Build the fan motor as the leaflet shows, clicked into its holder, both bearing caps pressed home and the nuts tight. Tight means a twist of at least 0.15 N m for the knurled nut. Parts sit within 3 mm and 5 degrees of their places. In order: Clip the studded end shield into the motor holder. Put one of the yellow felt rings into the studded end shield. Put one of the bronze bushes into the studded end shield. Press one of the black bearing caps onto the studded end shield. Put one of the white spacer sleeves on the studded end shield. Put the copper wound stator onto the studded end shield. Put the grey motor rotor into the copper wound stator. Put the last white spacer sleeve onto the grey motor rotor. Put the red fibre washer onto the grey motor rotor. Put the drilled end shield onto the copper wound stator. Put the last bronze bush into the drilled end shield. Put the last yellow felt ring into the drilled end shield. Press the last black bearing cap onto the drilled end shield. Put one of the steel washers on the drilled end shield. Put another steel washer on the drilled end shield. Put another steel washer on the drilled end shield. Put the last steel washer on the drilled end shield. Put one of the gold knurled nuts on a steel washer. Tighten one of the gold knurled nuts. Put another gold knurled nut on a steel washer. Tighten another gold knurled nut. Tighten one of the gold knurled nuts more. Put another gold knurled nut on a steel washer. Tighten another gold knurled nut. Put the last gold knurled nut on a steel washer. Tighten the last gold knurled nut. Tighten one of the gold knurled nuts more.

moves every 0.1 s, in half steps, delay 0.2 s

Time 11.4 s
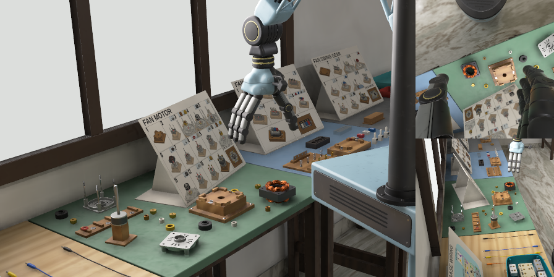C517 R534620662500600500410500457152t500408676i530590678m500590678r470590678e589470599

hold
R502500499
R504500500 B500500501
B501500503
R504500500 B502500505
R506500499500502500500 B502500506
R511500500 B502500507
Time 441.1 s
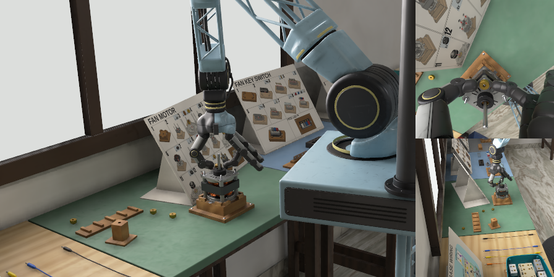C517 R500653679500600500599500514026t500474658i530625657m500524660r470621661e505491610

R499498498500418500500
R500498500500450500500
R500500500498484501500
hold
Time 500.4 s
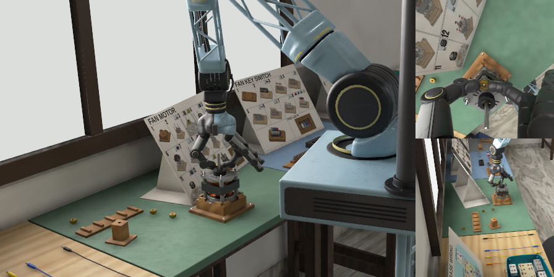C517 R500654679500600500600500491012t500480657i530620661m500515659r470619661e500494607

Ri500494504r500492505
Ri500498501r500492505
Rr500492505
Ri500503498r500492505
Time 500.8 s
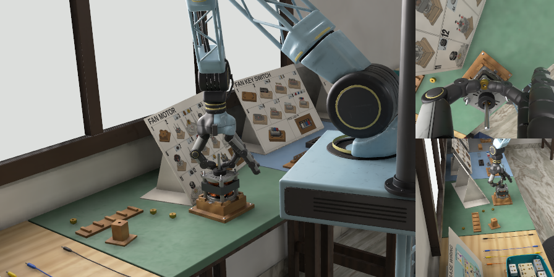C517 R500654679500600500600500491011t500481657i530607671m500514659r470609668e500494607

Rr500492504
Ri500504497r500492504
hold
hold
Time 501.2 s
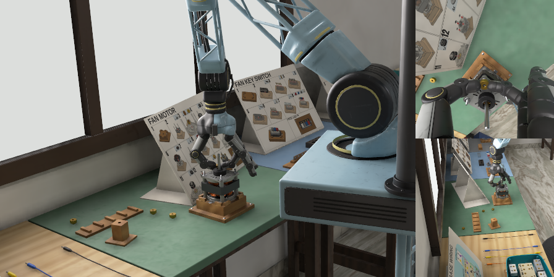C517 R500654679500600500600500491011t500481657i530605672m500515659r470599674e500494607

R501498502500510500500
R501498502500518500500
R501498502500520500500
R501498502500520500500
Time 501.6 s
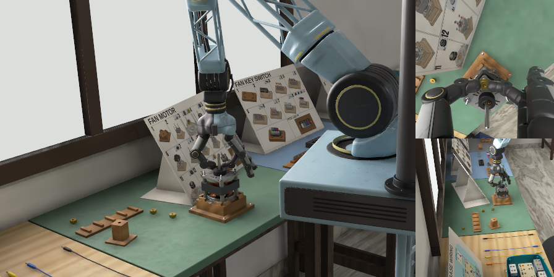C517 R500653679500600500599500486011t500481657i530602674m500514659r470596676e499494606

R501498502500514500500
hold
hold
hold
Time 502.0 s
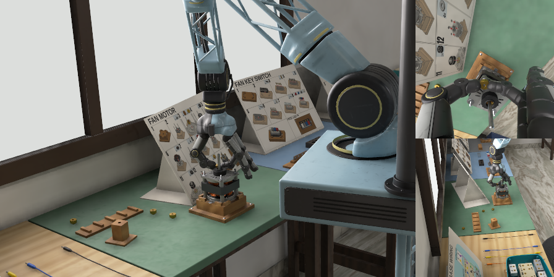C517 R500653679500600500597500475011t500481657i530602674m500514659r470596676e497495605

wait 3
Rt500507497i500503498m500489495
Rt500499500i500501500m500499500
Rt500499500m500501500
Rt500498500i500501499
Rt500498500m500502500
Rt500498500m500502500r500502499
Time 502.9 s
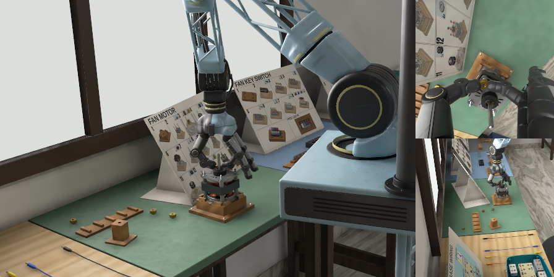C517 R500653679500600500597500475012t500480657i530602674m500515659r470596676e498495605

Rt500495500i500506497m500506500r500507497
Ri500514491m500507501r500516491
Rt500497501i500517488r500516490
Ri500513490m500503501r500516489
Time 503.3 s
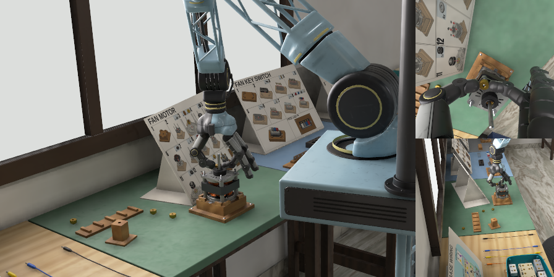C517 R500653679500600500597500475021t500476657i530608670m500520659r470603672e498495605

Ri500509492r500513490
Ri500505496m500501500r500510492
Ri500508493r500506495
Ri500505496r500504497
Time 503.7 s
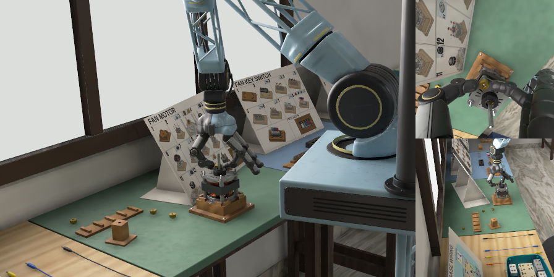C517 R500653679500600500597500475025t500474658i530619662m500523660r470622659e498495605

Ri500504496
hold
hold
hold
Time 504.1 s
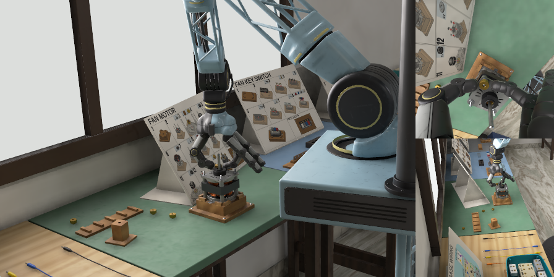C517 R500653679500600500597500475026t500474658i530624657m500523660r470625657e498495605

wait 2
Rt500504500m500497500
Rt500505500m500495500
hold
Rt500499500m500495500
Rm500495500
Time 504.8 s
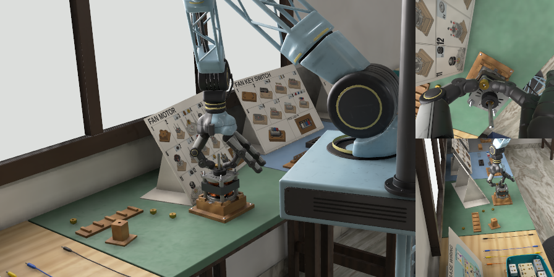C517 R500653679500600500597500475019t500478658i530625657m500520660r470625657e498495605

Rm500499500
Rt500502499i500499501m500498499r500499501
Rt500505498i500494505m500495497r500494505
Rt500506498i500493506m500494497r500493506
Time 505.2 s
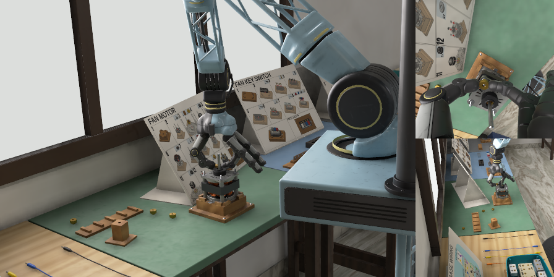C517 R500653679500600500597500475017t500476658i530625657m500517660r470625657e498495605

Ri500492506r500492506
Ri500492506m500494498r500492506
Ri500492506r500492506
Rt500505498i500492505r500492505
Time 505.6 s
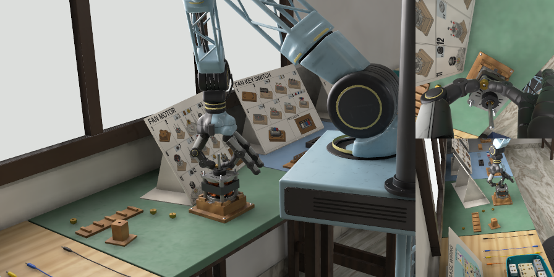C517 R500653679500600500597500475013t500479658i530617663m500515659r470617663e498495605

Ri500492505m500494497r500492505
Ri500492505m500493497r500492505
Ri500492505r500492505
Ri500492504r500492505
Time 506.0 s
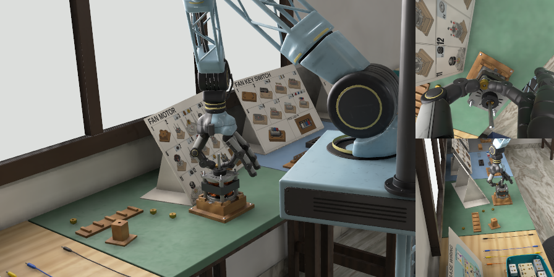C517 R500653679500600500597500475013t500479658i530607670m500515660r470607670e498495605

Rt500505498i500493504m500494497r500494503
Ri500494503r500497501
hold
R500498500m500493497r500498501
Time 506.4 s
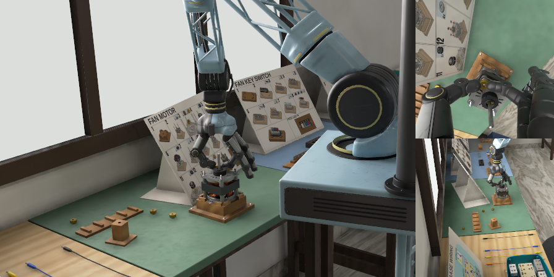C517 R500653679500600500597500475010t500481657i530598675m500514659r470598675e498495605

hold
R500496500
hold
R500496500
hold
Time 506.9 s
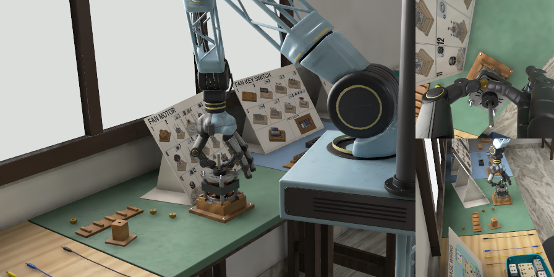C517 R500653679500600500597500475010t500481658i530595676m500514660r470595676e498495605

R501496502
hold
R500496500
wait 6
Rt500503499m500496498
Rt500499500m500499500
Rm500501500
hold
Rt500499499m500501499
Rm500501499
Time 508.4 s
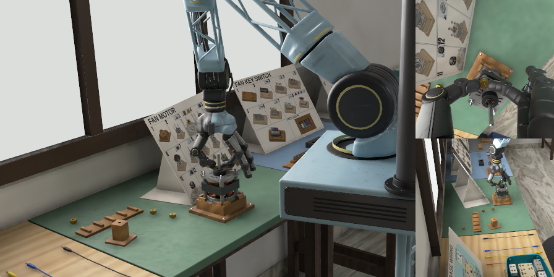C517 R500652679500600500597500475013t500480658i530595676m500515661r470595676e498494605

Rt500495500i500502499m500505500r500502499
Rt500494500i500515492m500508500r500515491
Rt500496500i500517491r500520488
Ri500516490r500519488
Ri500514490m500501500r500514490
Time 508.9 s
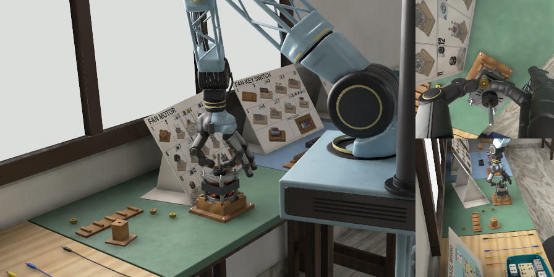C517 R500652679500600500597500475025t500475658i530607670m500523660r470608669e498494605

Ri500512491r500510492
R500492500i500509493
R502478499
R499458498i500502498r500502498
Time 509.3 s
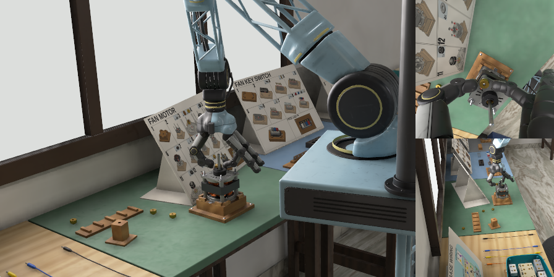C517 R500652679500600500597500475026t500474657i530622659m500524660r470623659e498494604

R497440497500504500500
R489432494500510500500
R480432489500518500500
R477440488497520499500
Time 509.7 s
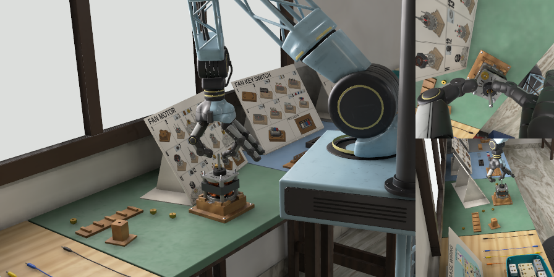C517 R499640679499600501596501472027t500474657i530624657m500524660r470624657e501488597

R482454490497516499500
R489472496500510500500
hold
R499498498
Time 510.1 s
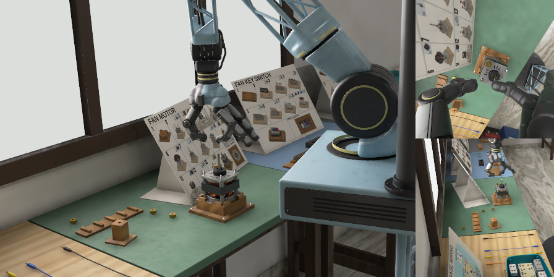C517 R496630677499600500592501460027t500474657i530624657m500524660r470625657e502484590

hold
hold
Rt500498503m500502502
Rt500485513m500516512
Rt500461521m500541519
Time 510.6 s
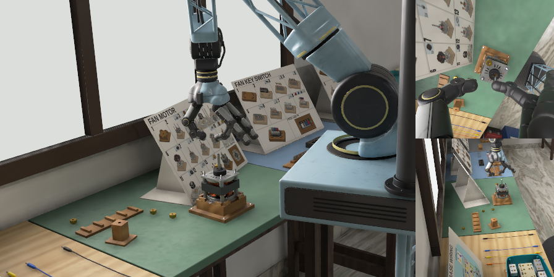C517 R495630676499600500592501460027t500474658i530624657m500524660r470625657e502484589

Rt500446516m500551515
Rt500453506m500543505
Rt500469498m500526499
Rt500484497m500514498
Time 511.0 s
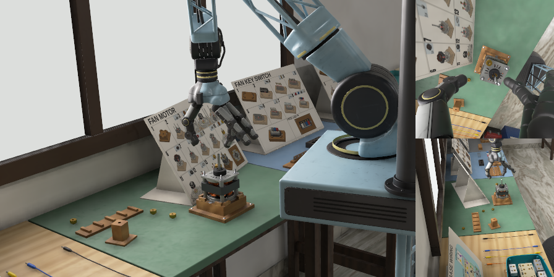C517 R495630676499600500592501460117t500430680i530624657m500570681r470625657e502484589

Rt500493498
hold
R497500497500502500500t500503499m500496499
R488500492500504500500t500506500m500493500
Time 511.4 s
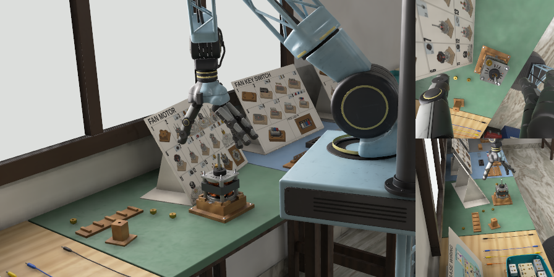C517 R495630676499600500592501460152t500408677i530624657m500590678r470625657e502484589

R476502487500508500500t500509499m500491499
R466502483500512500500t500510499m500491499
R462502480500514500500t500509499m500490500
R459500477500514500500t500508499m500490500
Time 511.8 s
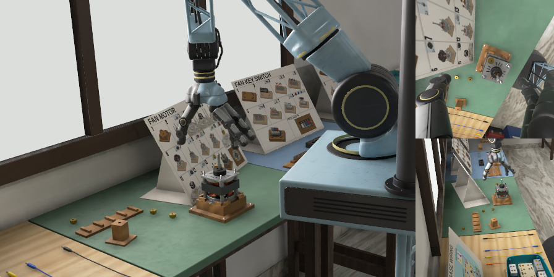C517 R492630674499600500590501456141t500416676i530624657m500581678r470625657e499485587

R461500476500512500500t500507500m500489500
R460504479500514500500t500506500m500489500
R460508479500514500500t500507500m500489500
R461510478500516500500t500507500m500489500
